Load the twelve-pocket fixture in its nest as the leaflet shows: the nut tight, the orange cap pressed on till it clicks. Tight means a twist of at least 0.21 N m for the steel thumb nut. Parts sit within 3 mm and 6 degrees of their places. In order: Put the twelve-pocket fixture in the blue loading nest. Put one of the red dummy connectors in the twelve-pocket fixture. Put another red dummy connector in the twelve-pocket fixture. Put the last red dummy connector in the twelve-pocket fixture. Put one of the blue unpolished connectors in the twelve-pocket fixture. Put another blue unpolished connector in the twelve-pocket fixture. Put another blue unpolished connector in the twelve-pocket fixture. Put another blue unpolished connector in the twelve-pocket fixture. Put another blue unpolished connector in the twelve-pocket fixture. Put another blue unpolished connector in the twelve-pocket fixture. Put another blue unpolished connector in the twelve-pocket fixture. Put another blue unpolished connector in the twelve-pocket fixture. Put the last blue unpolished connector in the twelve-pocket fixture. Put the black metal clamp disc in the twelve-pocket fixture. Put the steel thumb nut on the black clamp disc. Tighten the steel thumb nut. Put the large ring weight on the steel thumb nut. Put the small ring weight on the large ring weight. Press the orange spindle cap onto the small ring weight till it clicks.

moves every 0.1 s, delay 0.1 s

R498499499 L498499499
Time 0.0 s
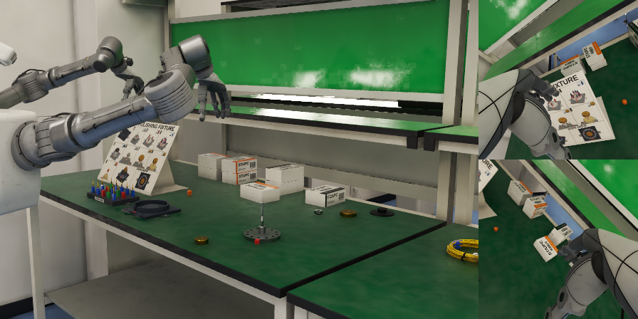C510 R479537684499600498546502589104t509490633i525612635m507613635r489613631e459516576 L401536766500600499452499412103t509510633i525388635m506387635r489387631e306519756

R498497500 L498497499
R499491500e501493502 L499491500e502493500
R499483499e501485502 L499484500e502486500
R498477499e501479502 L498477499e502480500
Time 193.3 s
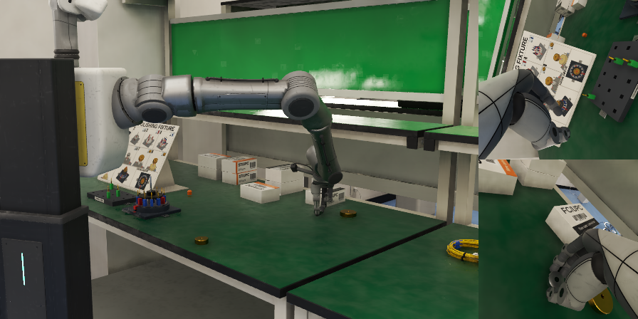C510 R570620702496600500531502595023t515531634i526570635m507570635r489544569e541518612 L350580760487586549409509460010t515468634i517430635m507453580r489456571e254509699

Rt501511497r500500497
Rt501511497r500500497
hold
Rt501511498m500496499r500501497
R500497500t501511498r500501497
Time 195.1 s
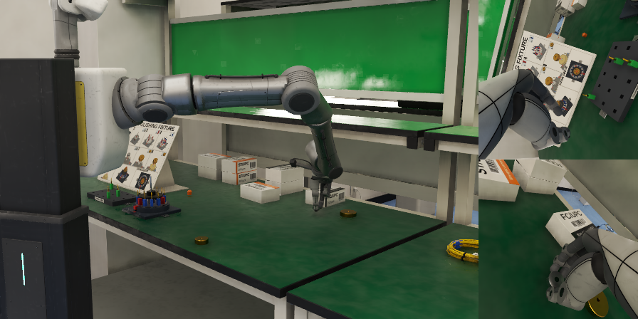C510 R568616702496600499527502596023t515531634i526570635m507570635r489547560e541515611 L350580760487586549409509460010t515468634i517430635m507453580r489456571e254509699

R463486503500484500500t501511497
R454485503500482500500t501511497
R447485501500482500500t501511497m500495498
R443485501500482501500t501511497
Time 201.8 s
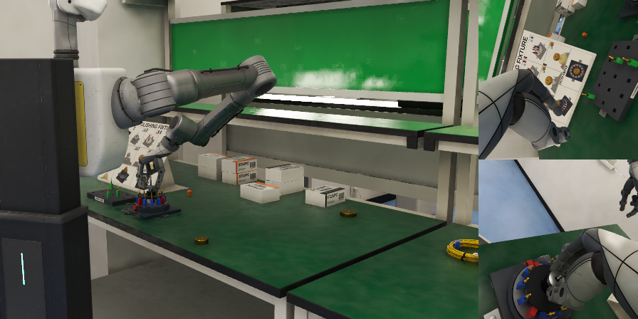C510 R423600710501600496401502517023t515532634i526570635m507571635r489547560e513504675 L349581761487586548409509460010t515468634i517430635m507453580r489456571e254509698

R498497497500539501500e436438527
R501498499501538499500t501511497i500497500e459470517
R504500500501536498500t501510497e481494510
R505500498501526498500t500505499i500499500m500497499e492503506
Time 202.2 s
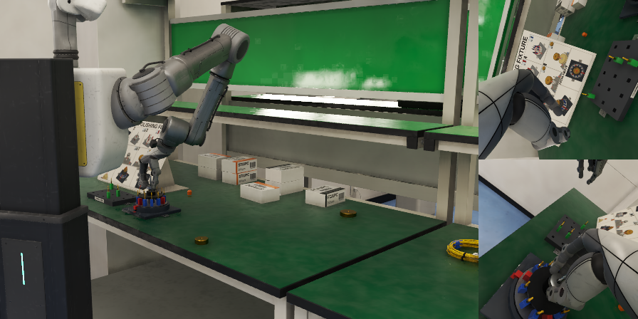C510 R422600710498600495425501566021t515532634i525567635m507571635r489547560e493481685 L349581761487586548409509460010t515468634i517430635m507453580r489456571e254509698

Rt500499500i499499499m500499500e499504502
Ri499499499m500499499
Rt500498500i499499499m500499499
Rt500498500i500500499m500500499
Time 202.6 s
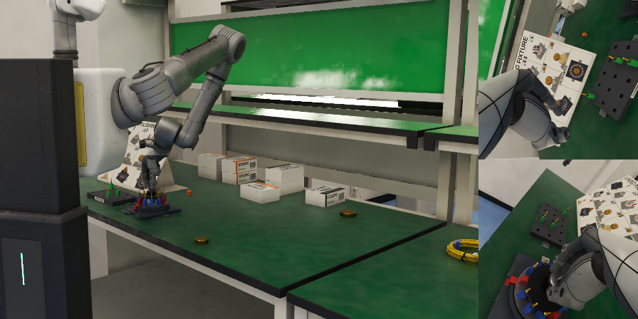C510 R423600710498600497447502585024t515531634i526570635m507574636r489547560e492482686 L349580761487586549409509460010t515468634i517430635m507453580r489456571e254509698

R502499499500501500500t500497500i500500499m499501499
R501499499t499494500i499505500m499504500r500499502
Rt499493500i499508500m499506500r500498505
Ri499508500m500504500r500499506
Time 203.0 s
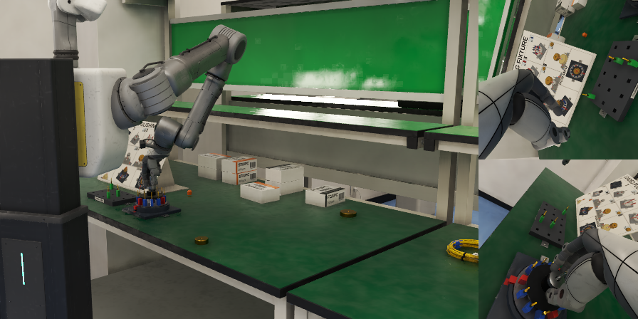C510 R424600710498600497448502585030t515528634i526572635m507576635r489547561e492482686 L349580760487586549409509460010t515468634i517430635m507453580r489456571e254509698

Ri500503500m500501500r500499506
Rr500499505
Rr500498504
Rr500499503
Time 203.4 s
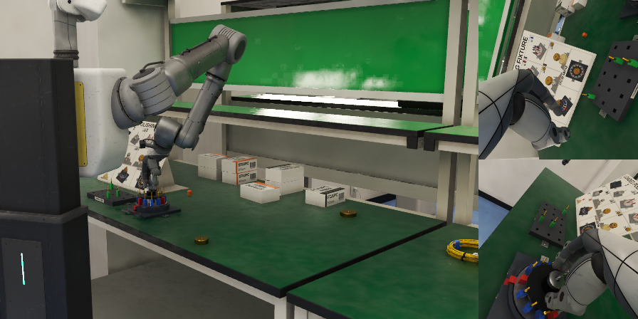C510 R424600710498600497448502585040t514523634i525579635m506579635r489545568e491482686 L349580761487586549409509460010t515468634i517430635m507453580r489456571e254509698

R501499499500499500500
R500500500500490500500
R500501501500477500500
R500501501500463501500
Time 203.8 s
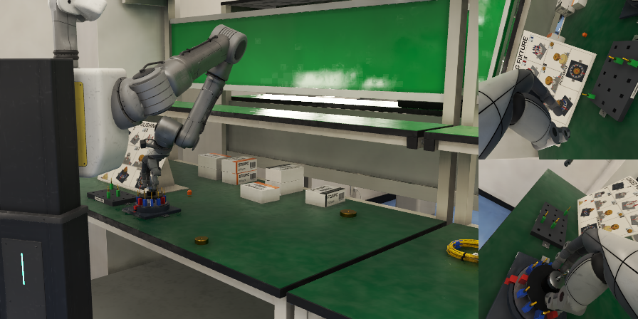C510 R424600710498600497446502584040t514523634i525579635m506579635r489544571e493482686 L349580761487586548409509460010t515468634i517430635m507453580r489456571e254509698

R501500500500452501500
R503500500500446500500
R504500500500445500500
R503499500500445500500
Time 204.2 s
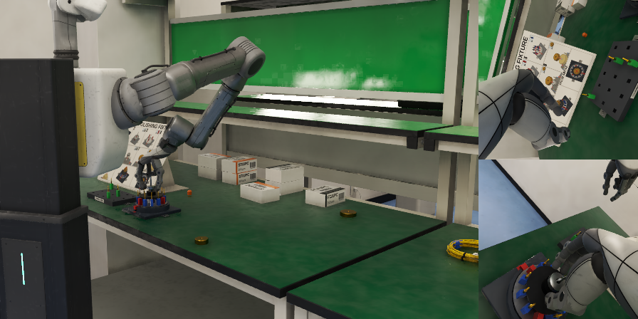C510 R422601710501600497409502540040t514523634i525579635m506579635r489544571e507495679 L349580760487586549409509460010t515468634i517430635m507453580r489456571e254509698

R501498500499445501500
R499498500499445501500
R499499500499444500500
R499499500499444499500
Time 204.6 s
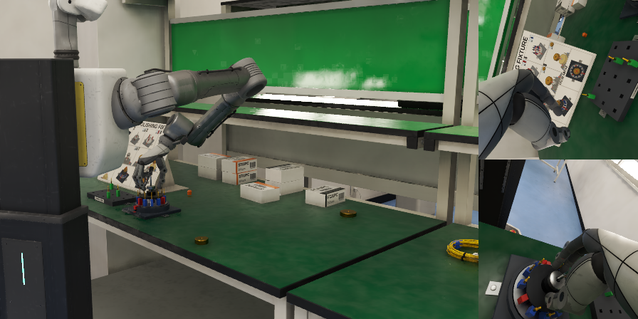C510 R423601709503600499412502453040t514523634i525579635m506579635r489544571e506509684 L349580761487586549409509460010t515468634i517430635m507453580r489456571e254509698

R499498500499444499500
R499498499500445499500
R499499499500445499500e450493524
R499499499500444499500
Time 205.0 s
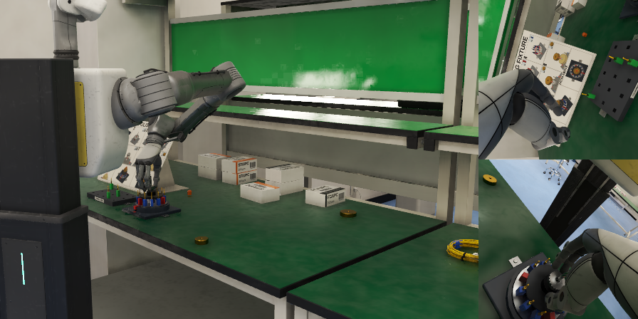C510 R424601709502600501474502404040t514523634i525579635m506579635r489544571e488511695 L349581761487586548409509460010t515468634i517430635m507453580r489456571e254509698

R500499499500444499500
R500499498500444499500
R500499498501445499500
R500498498501445499500
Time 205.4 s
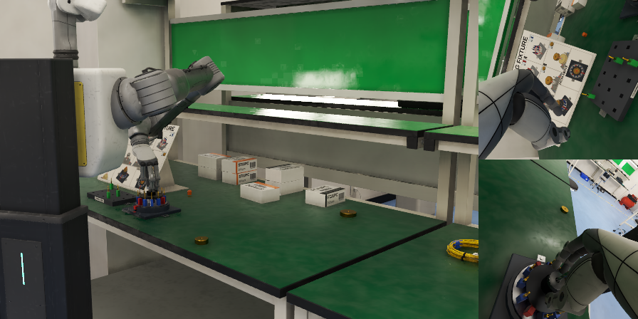C510 R425601709500600503552502415040t514523634i525579635m506579635r489544571e471506702 L349581761487586548409509460010t515468634i517430635m507453580r489456571e254509698

R500498498501444499500e470478503
R499499498500444499500
R499499499500444499500
R500499499501444499500
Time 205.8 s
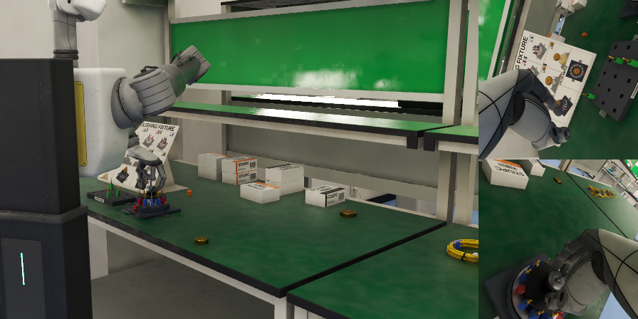C510 R425601709498600503595503469040t514523634i525579635m506579635r489544571e461498703 L349580761487586549409509460010t515468634i517430635m507453580r489456571e254509699

R501499499501445499500
R501499498501445500500e497476494
R500498498500444500500
R500498498500444500500
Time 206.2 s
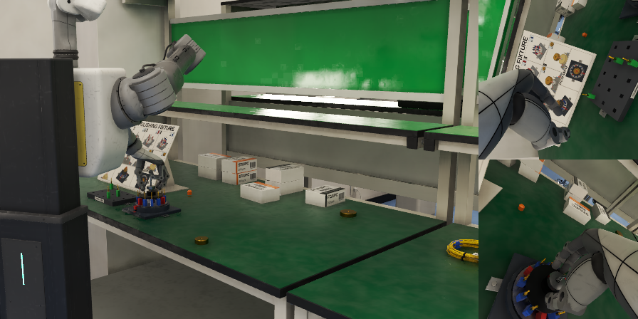C510 R425601710497600501583502556040t514523634i525579635m506579635r489544571e458488701 L349580761487586548409509460010t515468634i517430635m507453580r489456571e254509699

R500498498501444500500e516478489
R501499498501445500500
R501499497500444500500e537485484
R501499497499444501500e561497479
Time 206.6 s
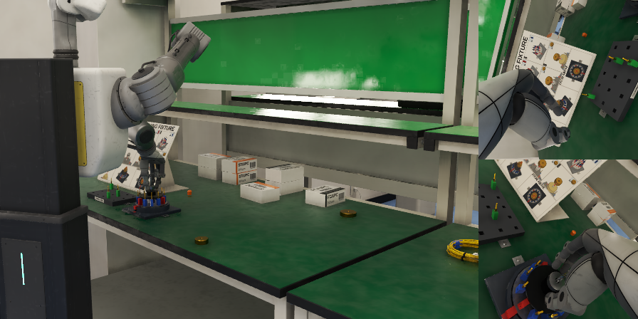C510 R424601711497600499516502599040t514523634i525579635m506579635r489544571e463479697 L349580761487586548409509460010t515468634i517430635m507453580r489456571e254509699

R502498497500444501500e571505474
R503498498501444501500e557505476
R502499499500445501500e530500484
R501499499500451502500
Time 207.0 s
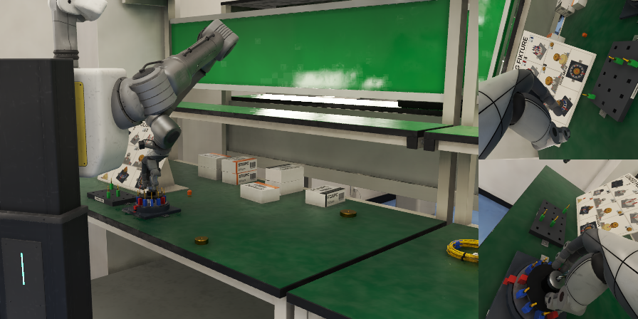C510 R424601710500600497439503579040t514523634i525579635m506579635r489544571e486479688 L350580760487586549409509460010t515468634i517430635m507453580r489456571e254509699

R500498500500460502500
R501498499499474501500
hold
hold
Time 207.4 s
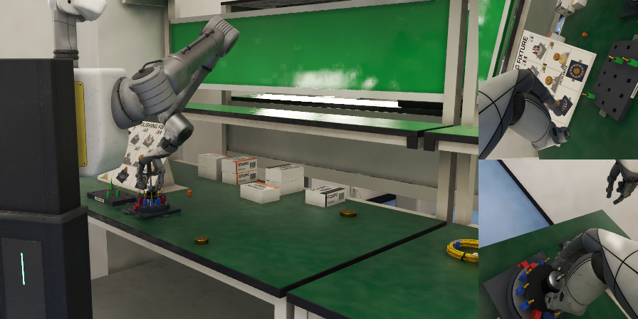C510 R423601710501600497407502536040t514523634i525579635m506579635r489544571e485476687 L349580761487586548409509460010t515468634i517430635m507453580r489456571e254509698

hold
hold
hold
R499499499
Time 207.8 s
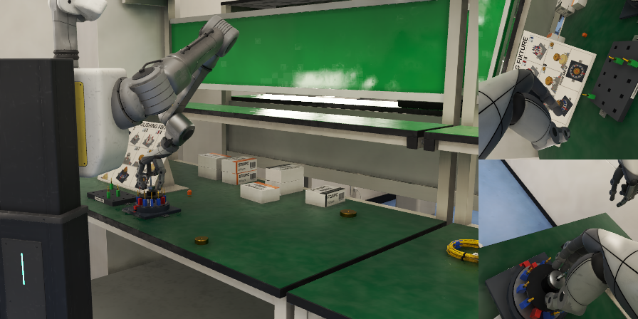C510 R423601710501600496405502532040t514523634i525579635m506579635r489544571e485476687 L349580760487586549409509460010t515468634i517430635m507453580r489456571e254509698

R499499499
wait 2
Rt500502500m500498500
Rt501504500i501497500m500496500
R501499499m500496500
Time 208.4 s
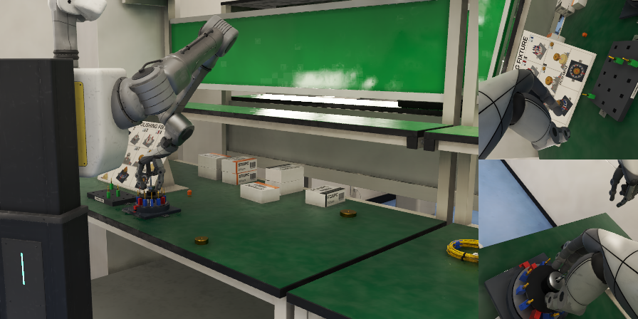C510 R423601710501600496405502532039t514523634i525579635m506579635r489544571e485476687 L349580761487586549409509460010t515468634i517430635m507453580r489456571e254509698

Rt501504500i500497500m500496500
Ri500497500m500496500
Rt500503500i500497500m500496500
Rt500503500i500497500m500496500
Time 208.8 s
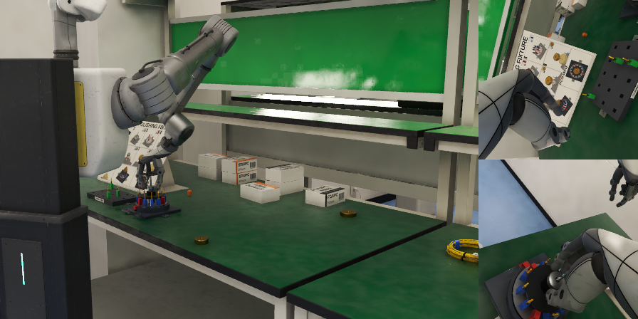C510 R423601710501600496405502532030t515528634i526575635m506573635r489544571e485476687 L349580761487586549409509460010t515468634i517430635m507453580r489456571e254509698

R501500499501501500500t500503500i500497500m500499500
R500500499501511500500t501503500i500497500m500501500
R500499499500523501500t500499500i500497501e520514495
R500499499500535501500i500497501e540530489
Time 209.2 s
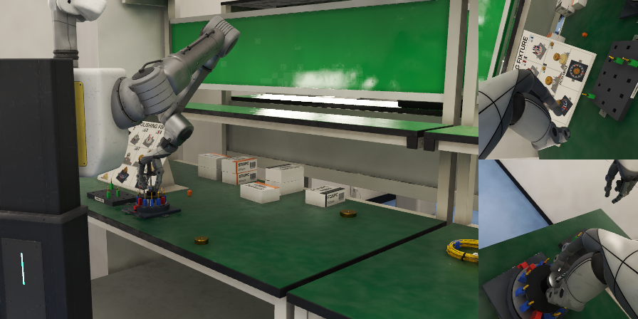C510 R423601710500600497409502542026t515529634i526570635m506572635r489544571e486476687 L349580761487586548409509460010t515468634i517430635m507453580r489456571e254509698

R500500498500543500500t500499500i500496500
R501500497500546500500i500494500e536551493
R501500498501547500500t500504499i499497499m500498499
R500500499501547500500t501509498i499495498m500496499r500500498
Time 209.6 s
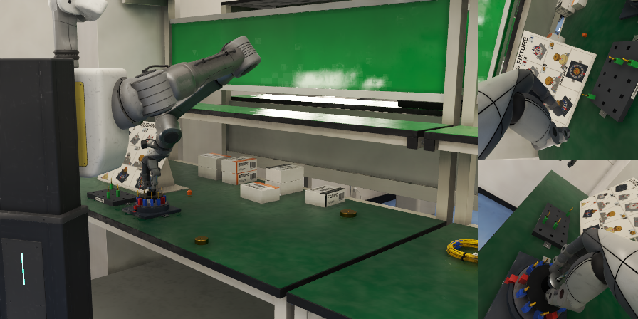C510 R423601710498600496450502587027t515528634i527568637m506573635r489544571e502492683 L349580760487586549409509460010t515468634i517430635m507453580r489456571e254509698

R500500499501547500500t501512497i498493497m500494498r500500497e483536520
R501500499501547500500t500510498r500500497e468524526
R501500499501547499500t500508498r500500497
R500500499501547499500t500508498r500500497
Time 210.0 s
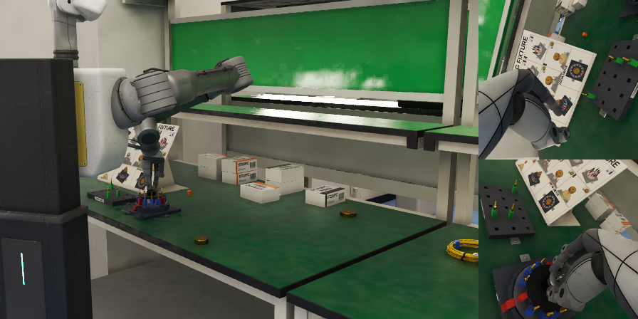C510 R424601710496600498517502599022t516532633i526568636m506572635r489544568e497507690 L349580761487586548409509460010t515468634i517430635m507453580r489456571e254509698

R500500499500547499500t500508498r500500497
R500500499500547499500t500508498r500500497e463515518
R500500499500547499500t500509498r500501497e457492518
R500500499500547499500t500509498m500496499r500501497e458482515
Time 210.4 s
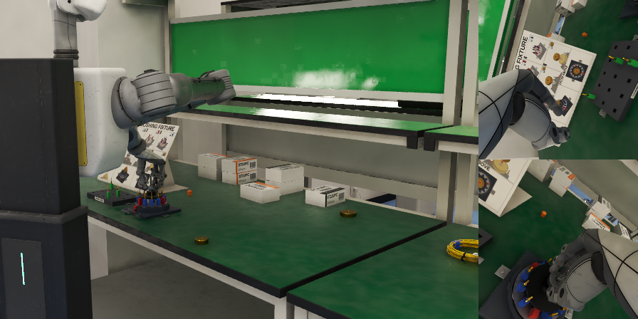C510 R425601710496600501576503565022t516532634i526568636m506571635r489544564e483516698 L349580761487586548409509460010t515468634i517430635m507453580r489456571e254509699

R500499499500547499500t500509498e468486510
R501499499500547499500t500509498r500501498e479496506
R501499498500547500500t500509498e484497504
R500499498500547500500t500509498r500501499
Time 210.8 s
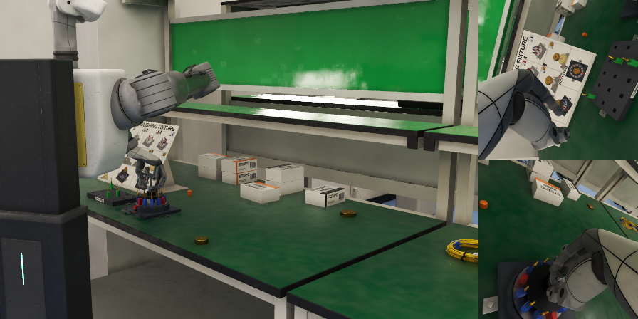C510 R425601710499600503600501501022t515532634i526568635m506571635r489545561e470511702 L349581761487586548409509460010t515468634i517430635m507453580r489456571e254509698

R500500498499546500500t500509498r500501499e504514500
R501500499499546501500t500509497
R501500498500546501500t500509497
R500500498500546501500t500509497
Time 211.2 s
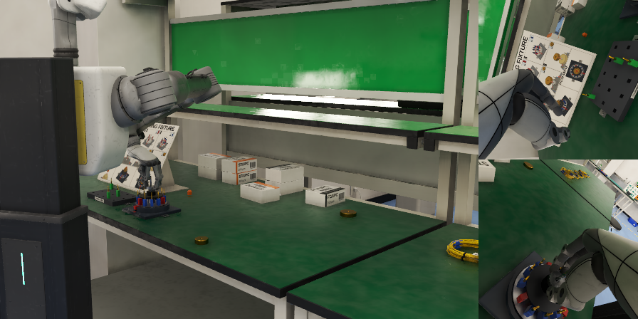C510 R425601709501600503578501437022t515532634i526568635m506571635r489546560e471515702 L349581761487587548409509460010t515468634i517430635m507453580r489456571e254508699

R500500499500547501500t500509498
R500500499501547501500t500509498
R501499498501546501500t500509498
R501500498500546501500t500509498
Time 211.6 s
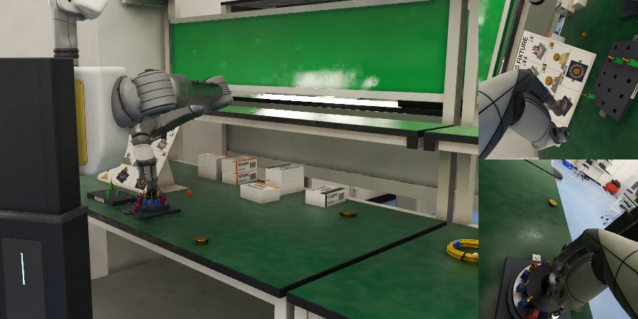C510 R424601709503600502519502402022t515531633i526568635m506571635r489546560e481522699 L349580760487586549409509460010t515468634i517430635m507453580r489456571e254508699

R501500499500546501500t500510498m500497499
R501500499500547501500t500510498i499494499e536507479
R501500499501547501500t500510498
R501499498501547501500t500510498
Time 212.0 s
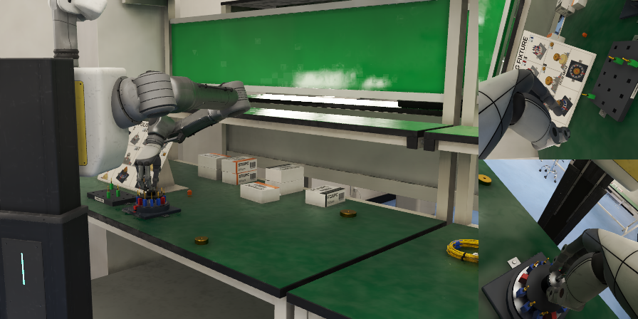C510 R423601709504600500453502412022t515531634i526568636m506571635r489546560e495526691 L349581760487586549409509460010t515468634i517430635m507453580r489456571e254509698

R501500498500546501500t500510497
R501500499500546501500t500510497
R501500499501547501500t500510497
R501500499501547501500t500510498
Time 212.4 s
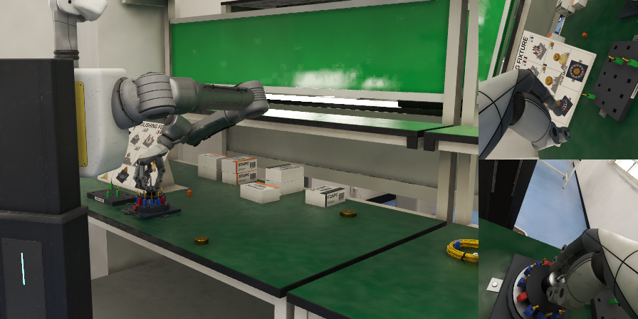C510 R423601709504600497408502462022t515531634i526568636m507571635r489546560e510525680 L349580760487586549409509460010t515468634i517430635m507453580r489456571e254509698

R501500499501546501500t500510498
R501501499501540500500t500510498
R500500499501533500500t500509498e490452507
R500500499501529500500t500509498e469433521
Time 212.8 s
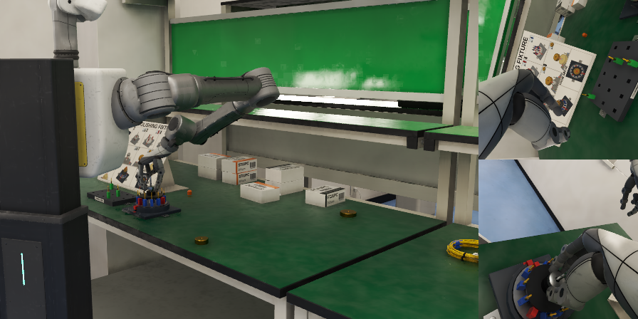C510 R423601710502600496402502518022t515532634i526568636m507571635r489546560e517516673 L349580760487586549409509460010t515468634i517430635m507453580r489456571e254509698

R500500499500519500500t500510497
R501499499500507500500t500510497
R501500499t500510497
Rt500510497
